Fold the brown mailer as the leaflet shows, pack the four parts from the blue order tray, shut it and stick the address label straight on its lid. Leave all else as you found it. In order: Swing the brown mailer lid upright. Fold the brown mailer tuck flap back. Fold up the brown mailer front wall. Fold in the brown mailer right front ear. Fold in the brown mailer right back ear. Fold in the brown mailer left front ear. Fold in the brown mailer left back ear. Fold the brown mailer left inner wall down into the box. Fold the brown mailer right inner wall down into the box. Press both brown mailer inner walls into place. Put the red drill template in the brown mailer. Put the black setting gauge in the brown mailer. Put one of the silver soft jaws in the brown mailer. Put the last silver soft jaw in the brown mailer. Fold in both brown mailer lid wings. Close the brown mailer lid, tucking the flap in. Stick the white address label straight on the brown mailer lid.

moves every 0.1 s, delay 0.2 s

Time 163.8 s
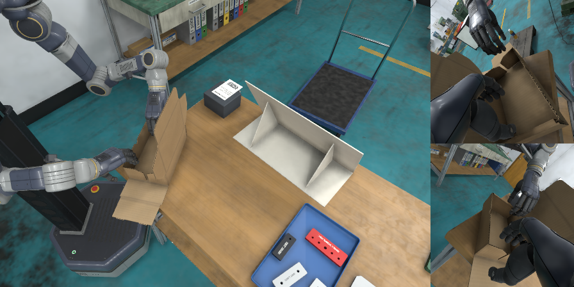C552 R424685369519597516551477583062t515509624i521585626m504585625r487586622l473588609e335672358 L455684415516599495515503599060t515491625i521416625m504415625r488415621l473413609e392671466

R463523478509511496500t500496500i500504500m500504500r500503500e456470525 L501532496i500497500r500497500l500499500
R466529480509512496500t500488500i500511500m500512500r500511500l500509496e460469515 L499527498l500499500
R470532483509512496500t500496500i500503500m500504500r500504500l499504498e470474508 L499521500
R478532487509511495500t500491499i500509499m500510500r500511499l499508496e481482505 L499517500t500501500l500499500
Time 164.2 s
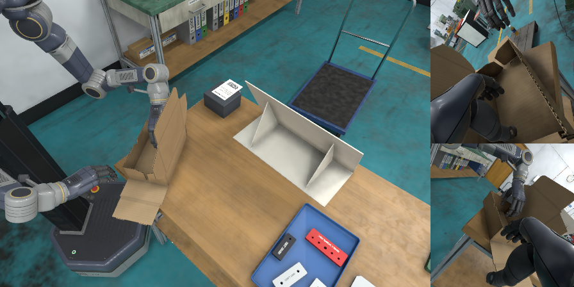C552 R408693360528593525562463570080t515500624i521594626m504594626r487594622l473595607e316659369 L456698413516599495515503599068t515495625i521411625m504411625r488411621l472410609e388673465

R486531491508510493500t500493498i500507498m500507499e488489501 L500515500
R491531494507510492500l500505497 L500511500
R494532495507510491500t500498499e503501503 L499508500
R496532496507510490500m500501500e505505498 L499508500
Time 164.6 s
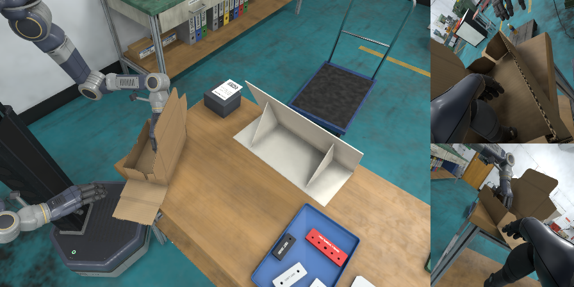C552 R400706355541586532568448553096t515489623i521604625m504605625r487605621l472604603e311654371 L456704413516599495515503599070t515496625i521411625m504411625r488410621l472409608e386673464

R497532497507509490500e508509496 Lt501499500
R500530497506509490500e512513495
R505529497506509489500
R520529503506509489500 Lt502498500
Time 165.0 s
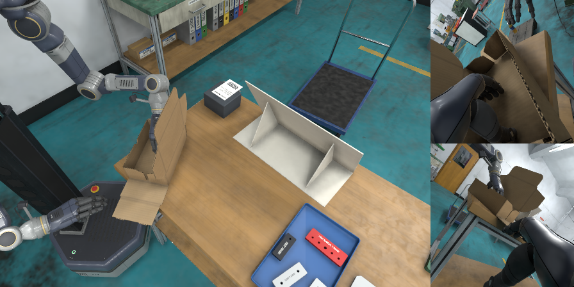C552 R399720353559574533565433536096t515488623i521602625m504606625r487606621l473602604e315657369 L456705412517598495515502599071t514497624i521411625m504411625r488410621l472408608e386673464

R534527509505508489500
R538518507502505492500
R535508502499503494500 Li501499501
R532502498497501496500 Lt502498501
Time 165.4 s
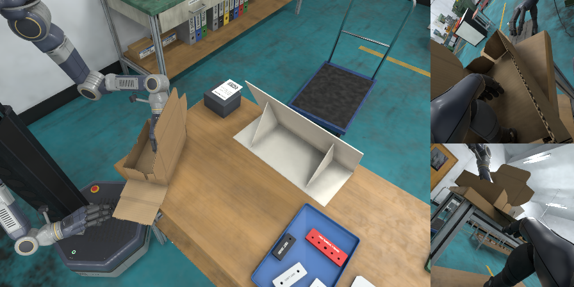C552 R410731355574560530555420522096t515488623i521602625m504606625r487606621l473602604e329667367 L456705412517598495515502599071t514497624i521411625m504411625r488410621l472408608e386673464

R529499496497500497500 Lt502497501
R517499497498500499500
R505500499 L499508500t502498501
hold
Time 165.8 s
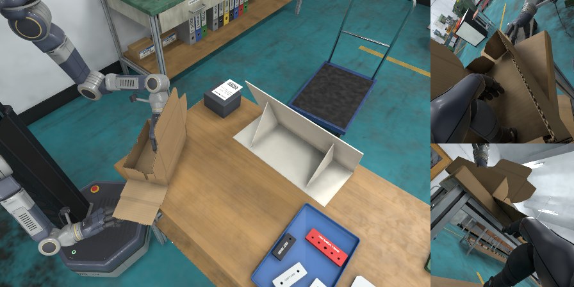C552 R423732353579556527551417524096t515488623i521602625m504606625r487606621l473602604e335670365 L456705413517598495515503599070t515496624i521411626m504411625r488410621l472408608e386673464

R500499500 Lt502497501
Lt502498500i500498499
Lt501494500i500500499m500501500
Lt501489500i500503500m500503500
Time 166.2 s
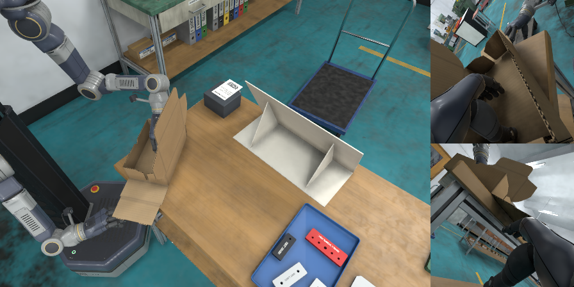C552 R424732353578556526551418525096t515488623i521602625m504606625r487606621l473602604e335670365 L456705412517598495515502599070t515496625i521411626m504411625r488410621l472408608e386673464

Lt501486500i500506501
Lt501490500i500505501
Lt501493500i500503500m500499500
Lt501495500
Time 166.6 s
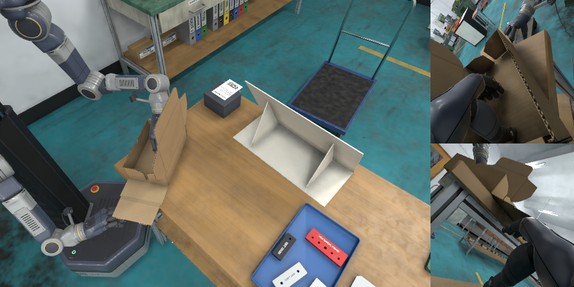C552 R424732353578556526551418525096t515488623i521602625m504606625r487606621l473602603e335670365 L456705413517598495515502599069t514495624i521410625m504413625r488410621l472408608e386673464

Lt501496500
Lt501497500i500502500m500499500
hold
Lt501497501m500499500
hold
Lt501498501
Li500501500
hold
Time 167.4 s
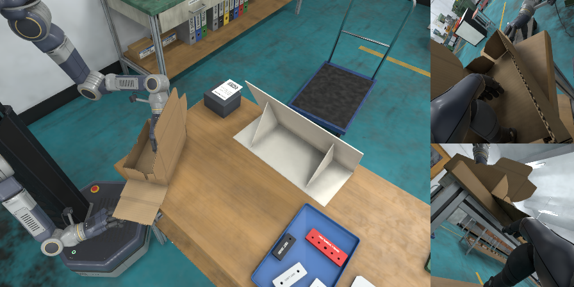C552 R423732353578556526551418525096t515488623i521602625m504606625r487606621l473603603e335670365 L456705412517598496515502599070t514497624i521411625m504411625r488410621l472408608e386673464

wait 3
R503485499499496501500e491497497 Lt501498500
R505471497498492502500
R505468496498489503500
R506469497498488504500
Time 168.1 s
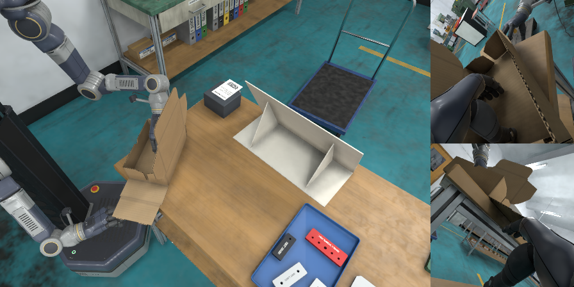C552 R424726353576558530551419529096t515488623i521602625m504606625r487606621l472603603e332669364 L456705412517598496515502599070t514497624i520411625m504411625r488410621l472408608e386673464

R507471498498486504500 Li501500501
R508474499498486503500m500501500
R509476500497486503500
R509477501496486504500
